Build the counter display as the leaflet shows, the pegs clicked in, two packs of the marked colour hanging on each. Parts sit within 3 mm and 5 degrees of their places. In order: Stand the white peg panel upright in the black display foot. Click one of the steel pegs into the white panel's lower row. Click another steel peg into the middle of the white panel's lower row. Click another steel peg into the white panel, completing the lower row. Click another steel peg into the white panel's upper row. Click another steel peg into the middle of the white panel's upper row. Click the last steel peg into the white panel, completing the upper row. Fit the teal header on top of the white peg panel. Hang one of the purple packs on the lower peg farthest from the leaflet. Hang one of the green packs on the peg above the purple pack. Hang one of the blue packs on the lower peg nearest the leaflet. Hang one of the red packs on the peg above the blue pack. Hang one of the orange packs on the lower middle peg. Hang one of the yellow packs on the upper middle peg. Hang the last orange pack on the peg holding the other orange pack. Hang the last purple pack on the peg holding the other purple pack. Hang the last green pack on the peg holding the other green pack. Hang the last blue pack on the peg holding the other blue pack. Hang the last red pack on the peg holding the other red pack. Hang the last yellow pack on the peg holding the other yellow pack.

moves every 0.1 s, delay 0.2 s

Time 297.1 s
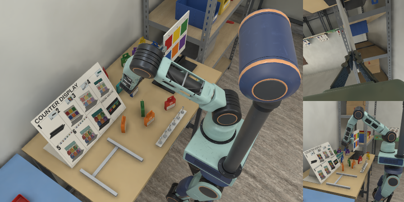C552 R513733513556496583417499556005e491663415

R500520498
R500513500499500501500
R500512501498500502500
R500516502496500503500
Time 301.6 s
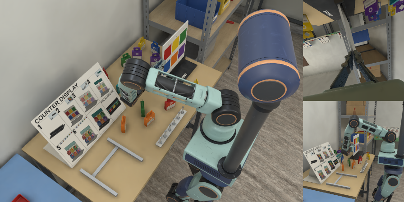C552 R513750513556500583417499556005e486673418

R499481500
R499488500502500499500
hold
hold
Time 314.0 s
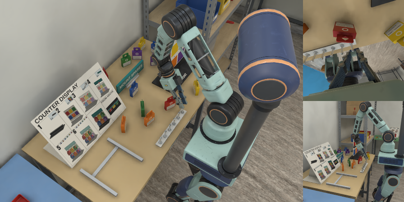C552 R539778468542587473555500583022e522641446

R499518501
R500514500
R500512500
R500507500
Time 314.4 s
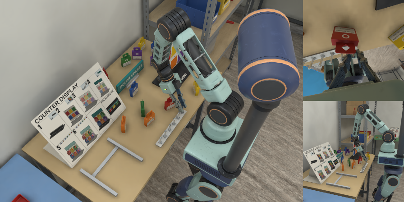C552 R539787468542587473555500583022e518648451

hold
hold
R500500500500500500478
R500500500
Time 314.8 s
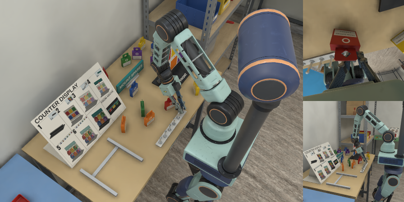C552 R539789468542587473555500583022e517649452

hold
hold
hold
hold
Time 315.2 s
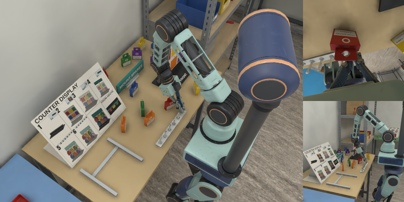C552 R539790468542587473555500583007e517649452

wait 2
R500487503500501503500
R500474507500503506500
R500471512500506510500
R499474517499509513500
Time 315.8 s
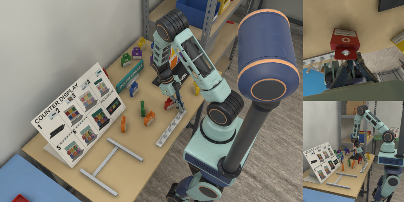C552 R539786469539588473556501583006e522644451

R500477519499510515500
R500478520499510516500
R500480519500510517500
R500482519500510517500
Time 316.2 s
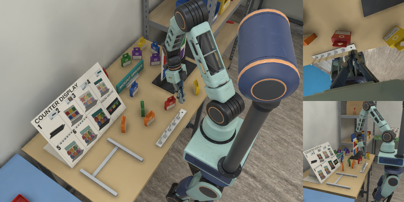C552 R539774476517593468565514575006e539635452

R500484518500510516500e527494504
R501487517499510516500e523498506
R501489516499510516500e525500508
R502490516499510516500
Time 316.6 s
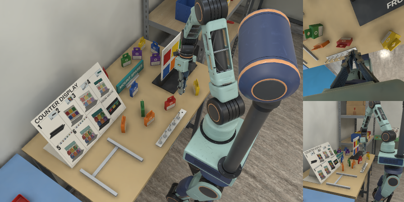C552 R539768483492594468569529566006e550632453

R502492516499510517500
R502494515499510517500
R502496514499510516500
R502496514499510516500
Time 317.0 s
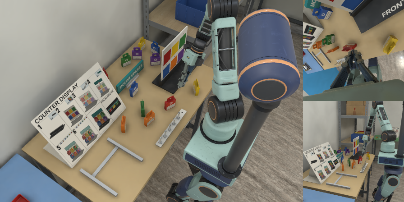C552 R539763490465588469569547555006e560633457

R501497514499511516500
R501498514499511516500
R501499515500510517500
R500500515500510517500
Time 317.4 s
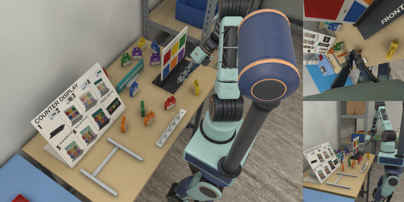C552 R540761497438575476562566542006e573639465

R499501515499510517500
R498501515499510516500
R497503515499510517500
R497504515499510517500
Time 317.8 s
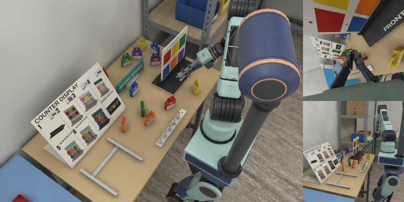C552 R540761503420559485551579534006e582645471

R496504515499509517500
R496504515499509516500
R494505516499510516500
R492504517499509515500
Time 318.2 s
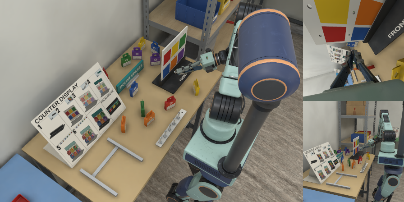C552 R538763510406533497532591526006e595661480

R489503516500507511500
R487502514500504507500
R491501508
R497500503
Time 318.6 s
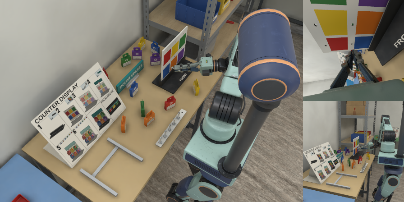C552 R534764517401515508516596523006e600673484

hold
hold
hold
hold
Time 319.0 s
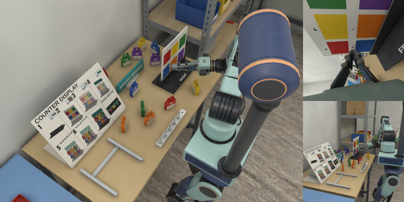C552 R533764519401513508515596522006e600673484

hold
R494501503
R488501506
R488500507
R492500506501501499500
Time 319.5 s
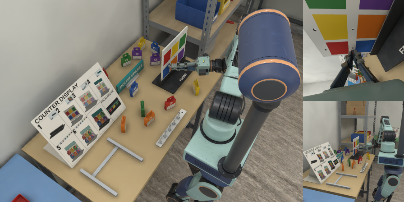C552 R531765520401513508515596522006e599673484

R495499503504501497500
R496499503508501495500
R496499503511500493500
R496499503512500492500e490483495
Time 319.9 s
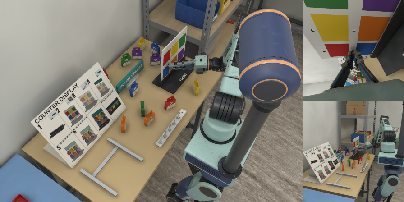C552 R529764521402517509519594528006e597671484

R496499502513501491500
R496499502513501491500
R496499503513500492500
R496499503513500492500
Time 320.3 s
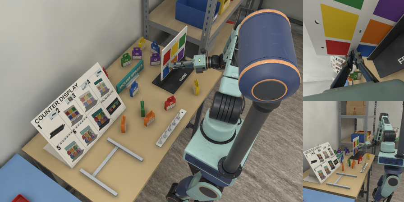C552 R528764521405527514531584544006e594663481

R496499502513500491500
R496499502513500491500
R496499502513500492500
R497499502513500492500
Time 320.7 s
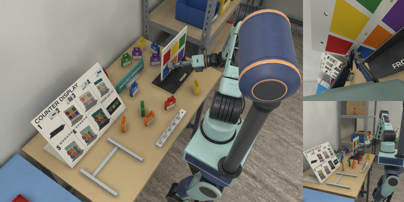C552 R528763521409536520541570559006e591656478

R496499502513500491500
R496499501513500491500
R497500501513500492500
R497500501513500492500
